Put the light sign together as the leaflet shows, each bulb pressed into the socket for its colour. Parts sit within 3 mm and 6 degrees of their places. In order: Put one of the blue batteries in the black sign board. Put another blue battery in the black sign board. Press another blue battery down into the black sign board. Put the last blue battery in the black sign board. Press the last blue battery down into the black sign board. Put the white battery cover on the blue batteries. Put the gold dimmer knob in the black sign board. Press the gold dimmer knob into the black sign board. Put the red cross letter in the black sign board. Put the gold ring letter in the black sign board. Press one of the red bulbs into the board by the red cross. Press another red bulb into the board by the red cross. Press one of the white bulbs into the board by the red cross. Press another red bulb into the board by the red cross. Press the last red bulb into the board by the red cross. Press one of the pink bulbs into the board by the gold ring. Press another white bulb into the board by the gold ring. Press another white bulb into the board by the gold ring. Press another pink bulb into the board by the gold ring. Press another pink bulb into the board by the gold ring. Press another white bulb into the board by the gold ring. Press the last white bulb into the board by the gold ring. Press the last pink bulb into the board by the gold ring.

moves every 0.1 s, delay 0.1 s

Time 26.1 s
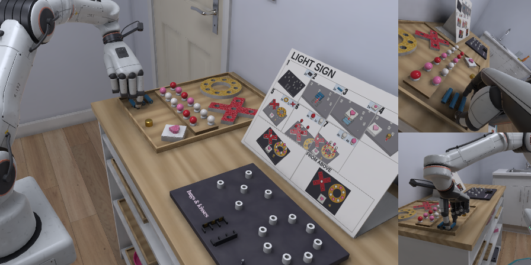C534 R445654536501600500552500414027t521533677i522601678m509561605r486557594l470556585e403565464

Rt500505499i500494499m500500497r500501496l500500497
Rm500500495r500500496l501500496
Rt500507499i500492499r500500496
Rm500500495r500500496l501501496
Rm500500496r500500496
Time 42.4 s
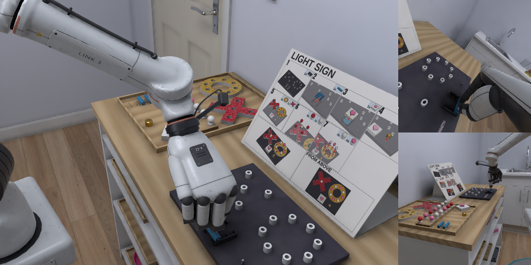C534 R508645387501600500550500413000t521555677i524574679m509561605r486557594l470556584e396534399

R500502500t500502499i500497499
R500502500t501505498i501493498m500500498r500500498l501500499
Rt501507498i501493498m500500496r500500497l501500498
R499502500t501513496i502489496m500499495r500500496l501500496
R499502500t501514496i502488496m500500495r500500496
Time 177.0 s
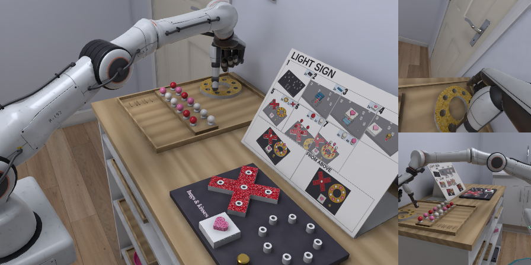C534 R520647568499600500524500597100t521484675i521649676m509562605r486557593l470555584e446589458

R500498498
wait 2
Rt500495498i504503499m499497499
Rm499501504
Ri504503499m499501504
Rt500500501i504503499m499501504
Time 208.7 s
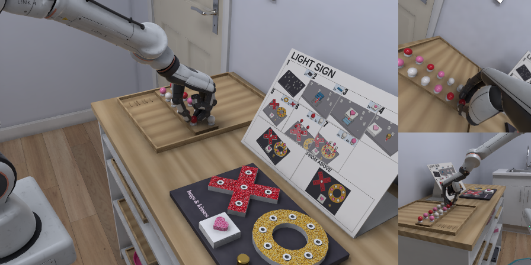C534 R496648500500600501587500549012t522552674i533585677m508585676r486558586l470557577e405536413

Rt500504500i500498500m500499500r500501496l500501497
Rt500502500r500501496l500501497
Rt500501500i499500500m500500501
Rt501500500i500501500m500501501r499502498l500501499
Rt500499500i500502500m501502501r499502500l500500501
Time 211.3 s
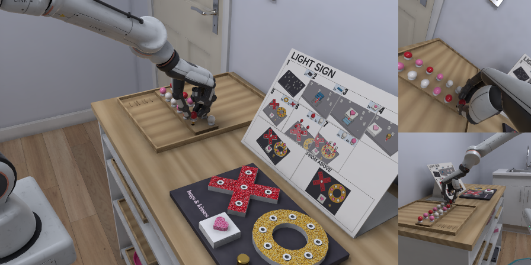C534 R496644500500600501587499548011t521551676i533583677m509585677r486561580l469559573e403536412

R500485498i499494498
R500487499
R500493499
hold
hold
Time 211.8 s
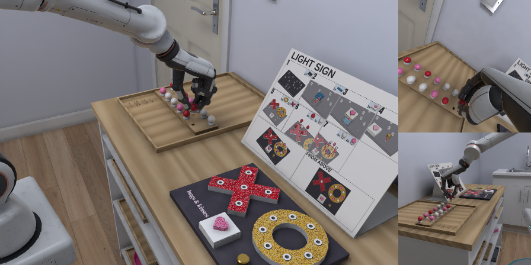C534 R497637500500600501587499549012t521551675i534583677m509585677r486561580l469559573e402535410

hold
hold
R504497490
R510495479
R516492468
R519491461t501515496i498493498m500492497
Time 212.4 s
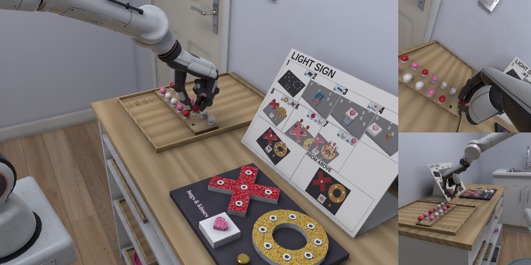C534 R499637495500600500587500549012t521551675i534583677m509585677r486561580l469559573e401535409

R521493457t502517495i498492498m500491497
R522497455t502519494i498491497m499490496
R524499455
R524500455
R524501455
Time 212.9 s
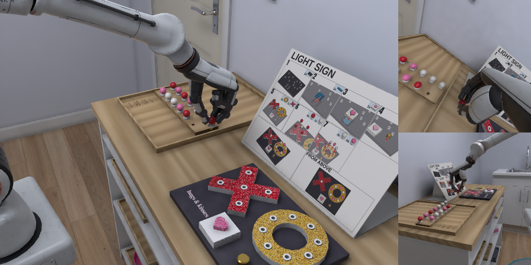C534 R511634473500600501587499549011t521551676i533583677m508584677r486561580l469559573e399534403

R524501456
R524500456
R524499456
R524500456
R525501455
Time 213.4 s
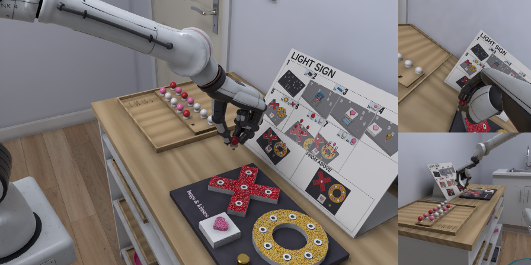C534 R525635449500600501587500549011t521551676i533583677m508584677r486561580l469559573e404535402

R524501456
R522501456
R519504461
R516508469
R512510478
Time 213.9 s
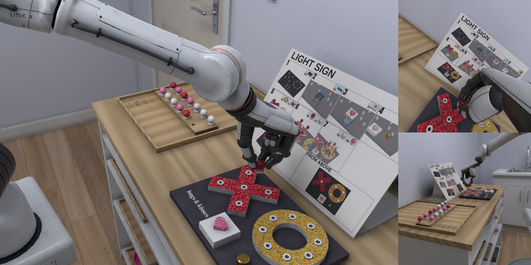C534 R538636426500600501587500549011t521551676i533583677m508584677r486561580l469559573e413537399

R508509486
R503504494
hold
hold
hold
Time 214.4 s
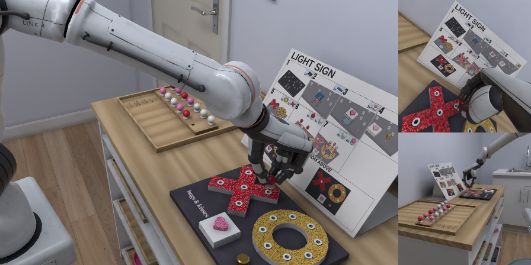C534 R542640419500600501587500549011t521551676i533583677m508584677r486561580l469559573e418538398

hold
hold
hold
R498500501
hold
hold
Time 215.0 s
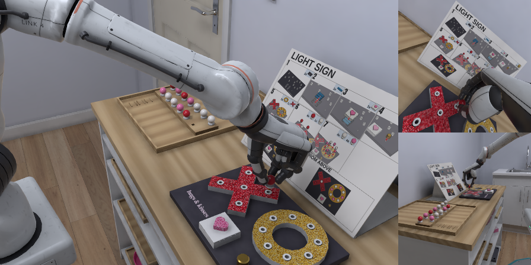C534 R542640419500600501587500549011t521551676i533583677m508584677r486561580l469559573e418538398

hold
R500500500
R499501500
R499503500
R499504500
R499503501t501518494
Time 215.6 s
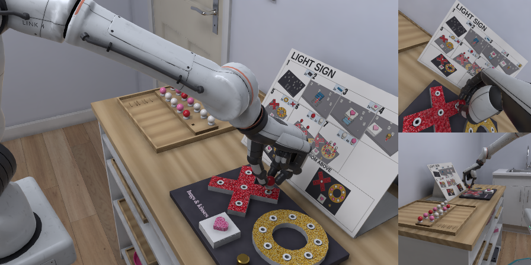C534 R542641419500600501587500549011t521551676i533583677m508584677r486561580l469559573e418538398

R499502501
R499501500
R499501500
R499501500
R499501500
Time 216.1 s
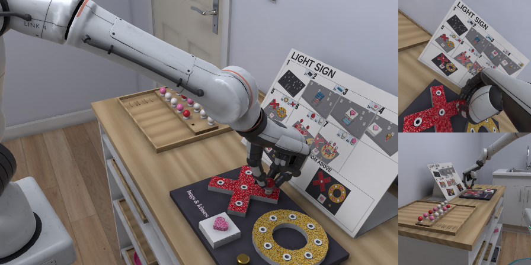C534 R542642419500600501587500549011t521551676i533582677m508584677r486561580l469559573e418538398

R499502499t500512496i499495498m501493497
R499502499
R499502500t500513496i499494498
R499503500t501516495i498493498m500492497
R499504500t501518494i498492498m499491496
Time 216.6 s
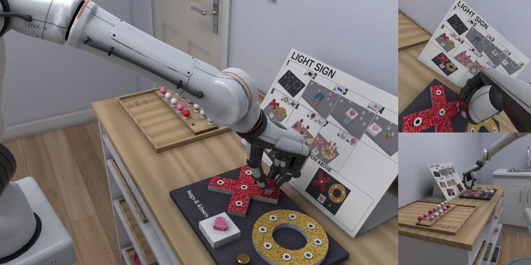C534 R542643419500600501587499549011t521551676i534582677m509585677r486561580l469559573e419538398

R499499500t501519493i498492497m499490495
hold
Rm500490496
hold
hold
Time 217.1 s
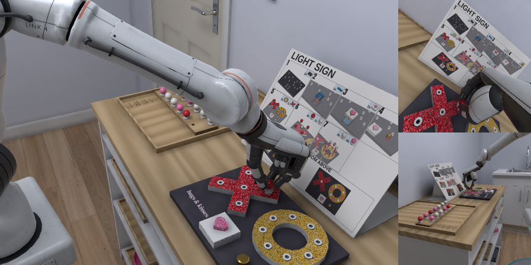C534 R542644419500600501587500549011t521551675i533583677m509585677r486561580l469559573e419538398

hold
Rt501517494
R499499500t501515495i499493498m500491496
R499500499t501516495i499492498
R498501499
R499502500t501517494i498492497m499490496
R499503500t502519494i498492497
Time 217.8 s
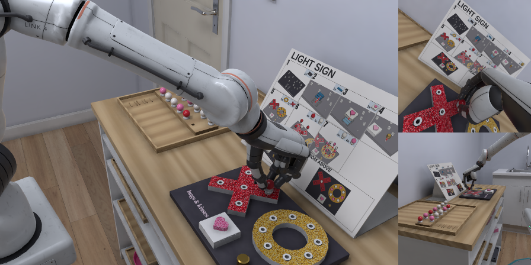C534 R542644419500600501587499548011t521551676i534582678m509585677r486561580l469559573e419538398

Rt502522492i498490496m499488495
R499504499t503524491i498489496m500487494
R499505499t503526490
R498506500i497489496
R498507500
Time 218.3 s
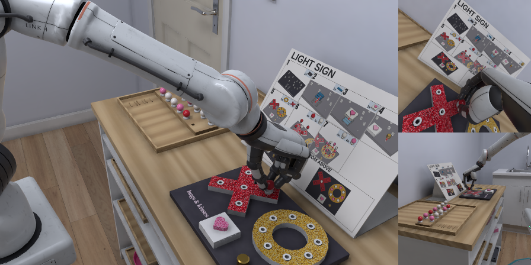C534 R542644419501600501587499548010t521551675i534582677m509584677r486561580l469559573e419538398

hold
R499507500
hold
R499507500
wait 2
R499504500t502518494i498492497m499491496
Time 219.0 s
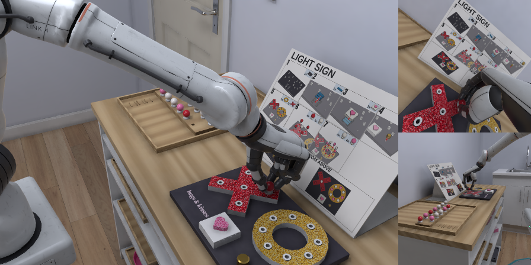C534 R542645419501600501588499548010t521551676i533582677m509584677r486561580l469559573e420538398

R499502500t501505498i499498499m500497499
R499500500t500499500i500501500m500501500
R499498500t500499500i500501500
R499493500t500499500i500502500m500502500
R499487500t500498500i500502500m500502500
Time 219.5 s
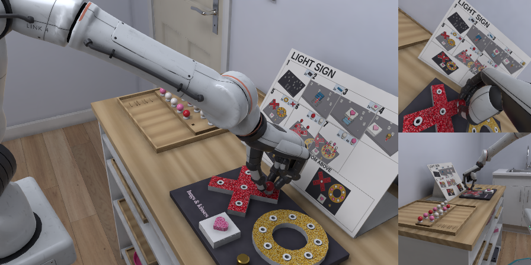C534 R542644419500600501587500549015t521549676i534584677m509586677r486561580l469559573e419539398

R499483499t500493500i500506500m500506500r500499502l500499502
R499484499i500507500l501497504
R499491500t500494501i500506501r500497508l502496506
R499497500r500498506l501498507
hold
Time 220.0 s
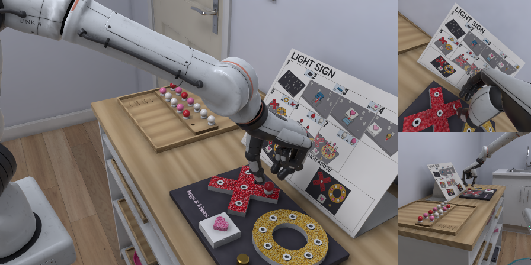C534 R542638419500600501587499549029t521541676i533592678m509592677r486558586l470556578e417538398

Rr500500503l500500502
R499499502r500500503l500500503
R496495509r500500503
R491491518r500500503l501500503
R483491529r500500503
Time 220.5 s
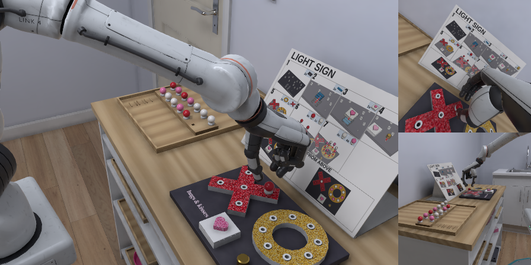C534 R541637422500600501587500548030t521540677i533592678m509592677r486558591l469556583e416537398

R477493537
R474495540
R472496540
R471498540
R470498540
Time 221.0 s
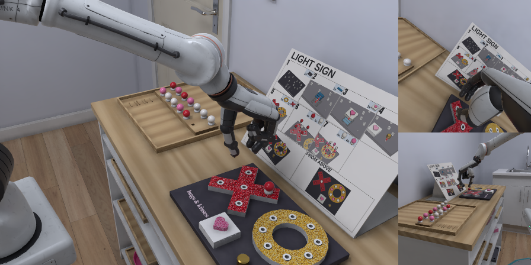C534 R528634442501600500588499548030t521540677i533592678m509592677r486558593l470555585e405535401

R469498541
R470497542
R471498542
R472499543
R475499544
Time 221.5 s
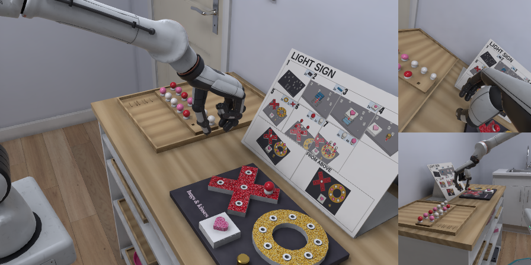C534 R511633465501600500588499548030t521540677i533592678m509592677r486558593l470555585e397534401

R479499544
R482500545501500502500
R485502547
R488503548
R490502548
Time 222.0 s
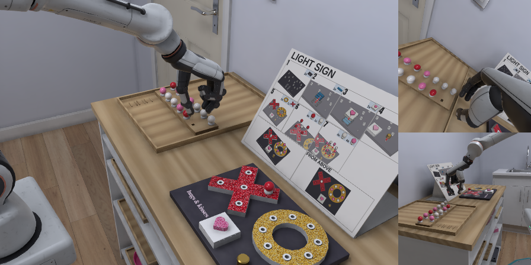C534 R501634490499600500588501548030t521540677i533592678m509592677r486558593l470555585e399534406

R491502548
R491502548
R490503548
R490503548
R488504548
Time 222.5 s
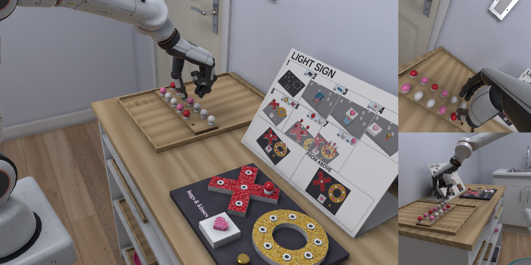C534 R495636517499600500588501548030t521540677i533592678m509592677r486558593l470555585e407538419

R487504546
R487507538
R488511529
R492514517
R496513508
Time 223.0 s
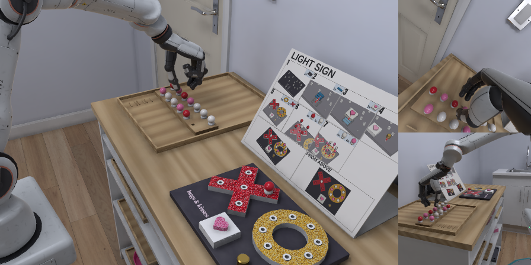C534 R488641539499600500588501548030t521540677i533592678m509592677r486558593l470555585e411543433

R498508502
R499502499
hold
hold
hold
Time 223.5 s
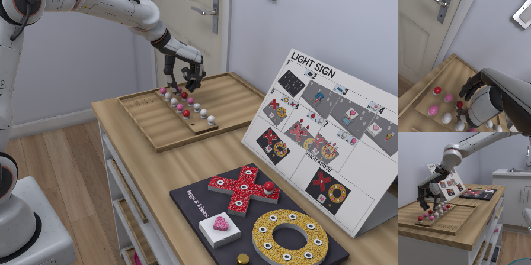C534 R488644540499600501588500548030t521540677i533592678m509592677r486558593l470555585e411545435

hold
R501499497
hold
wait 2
R500500499
R500502499
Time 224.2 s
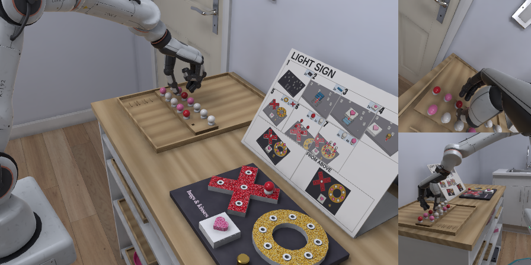C534 R488644540499600501588500548030t521540677i533592678m509592677r486558593l470555585e411544435

R500504499
R500504499
R500504499
R500504499
R500504499
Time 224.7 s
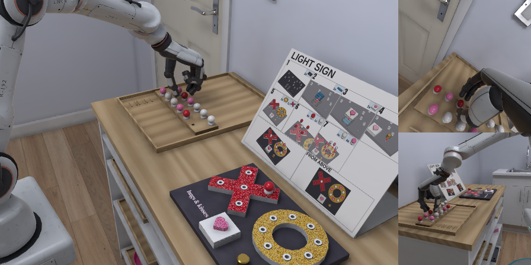C534 R488647540499600500588501548030t521540677i533592678m509592677r486558593l470555585e412545436

R500503498
R500502498
hold
hold
R499499499
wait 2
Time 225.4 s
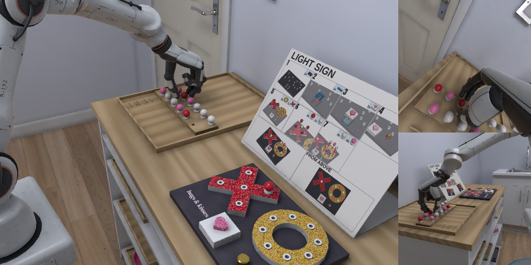C534 R488648540499600501588500548030t521540677i533592678m509592677r486558593l470555585e412545436

hold
Rt500506500i500494500m500496501
hold
Rt500505500i500494500m500495500
Rt500505500i500494500m500494500
Rt500505500i500494500m500494500
Rt500505500i500499500m500499500
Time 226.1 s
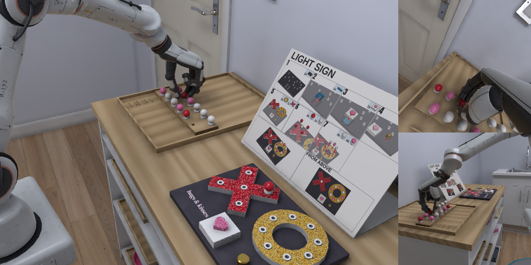C534 R488648540499600501588500548017t521547677i534585679m509586678r486558593l470555585e412545436

Rt501507497i499496498m499497497r500500499l500500499
Rt502515495i498492497m499493496r500500496l500500496
Rt502522492i498487495m499489495l501500496
Rt502518494i498489496m500491497r500500496l501501496
Rt501514496i498491497m500494498r500500496l501501496
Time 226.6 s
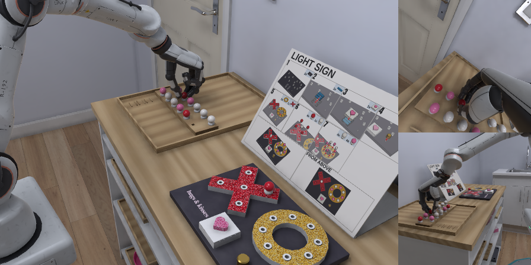C534 R488648540499600501588500548012t521550676i534583678m508584677r486558590l470556581e412545436

R500498499r500500496
R500497499r500501496l500501497
R500495498r500501496l500501497
R500493498
R500493499r499501496l500501497
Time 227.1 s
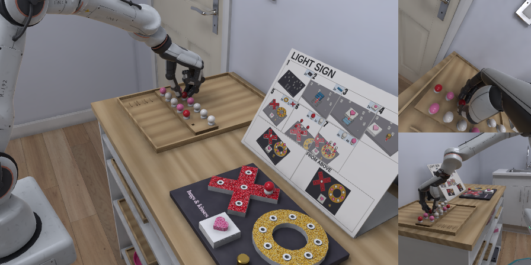C534 R488648540499600501588500548012t521550676i534583678m509584677r486558584l470557576e412545436

R500493499
R500492499
R500492499r500502498l500501499
R500493498
R500493498
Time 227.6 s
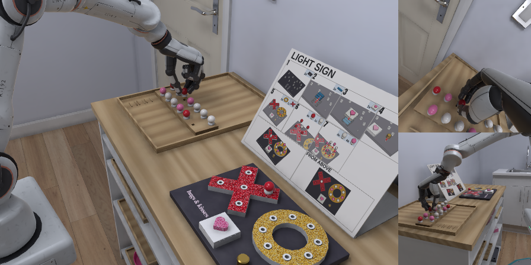C534 R488644540499600501588500548012t521550676i534583678m509584677r486559580l469559573e412545435

R500493499
R500494499
R499494499
R500493499
R500493499
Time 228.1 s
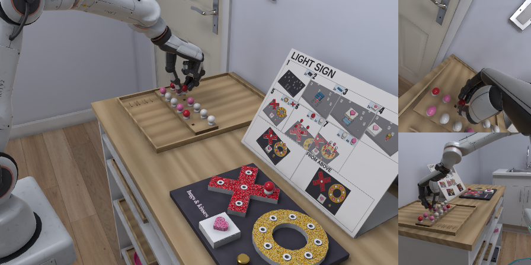C534 R488641540499600501588500548012t521550676i534583678m509584677r486560579l469559572e411544434

R500494499
hold
hold
hold
R501492491
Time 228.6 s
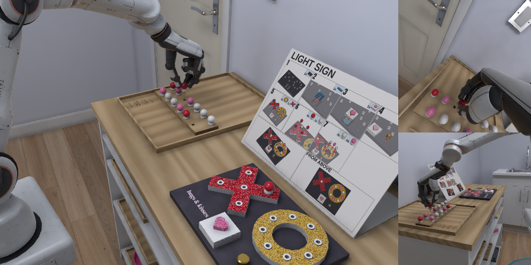C534 R488639540499600501588500548012t521550676i534583678m509584677r486560579l469559572e411544434

R504486482
R507485470t501515495m500493497
R509490460
R511491454
R511492452t502517495i498490497m500492497
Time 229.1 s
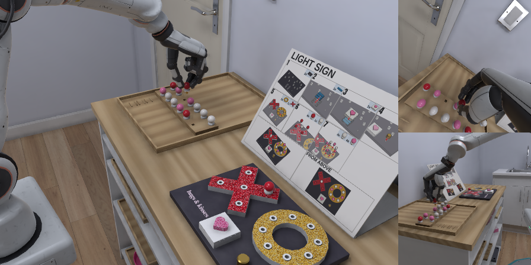C534 R491634528499600501588500548012t521550676i534583678m509584677r486560579l469559572e408540425

R511493453t502519493i498489496m500491496
R511494454t502520493i498488496
R511494454
R512495452
R512496453
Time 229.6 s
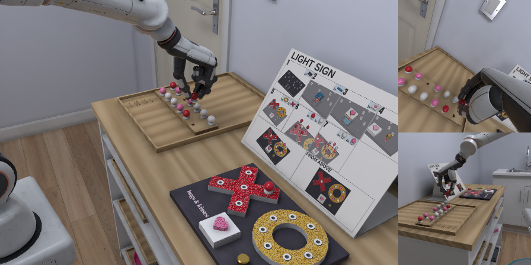C534 R498631503499600501587500548011t521551676i534582678m509584677r486560579l469559572e402535411

R512497452
R511498452
R511499453499500500500
R512499453
R513498455
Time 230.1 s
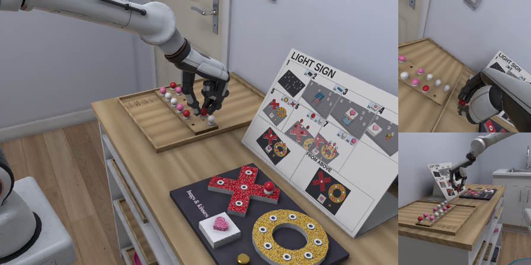C534 R505630477499600502587500549011t521551676i534582678m509584677r486560579l469559572e395534402

R513499455
R512499455
R512501454
R514502453
R514502453
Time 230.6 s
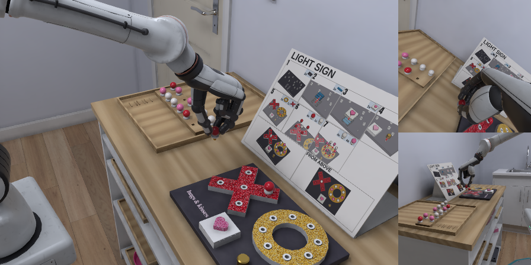C534 R512630452499600502587500549011t521551676i534582678m509584677r486560579l469559572e392533399

R512501453
R511501454
R511502455
R511504454
R510506456
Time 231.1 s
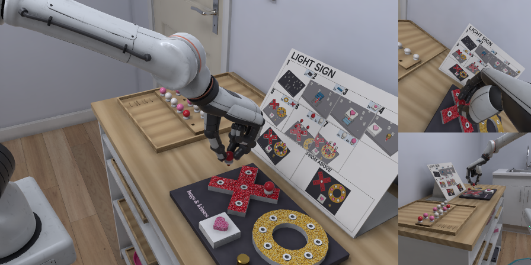C534 R519631427499600502587500549011t521551676i534582678m509584677r486560579l469559572e394534398

R508511463t504520493m499490496
R506516472
R503518484
R501516493
R499508498
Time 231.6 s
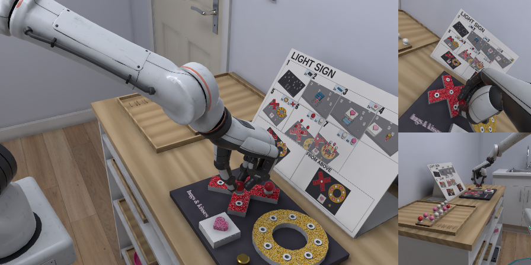C534 R524638409499600502587500549011t521551676i534582678m509584677r486560579l469559572e401534397

R499502500t502514496i498492497m500494498r499501499
Rt502513496
Rr500501500
hold
hold
R499500501
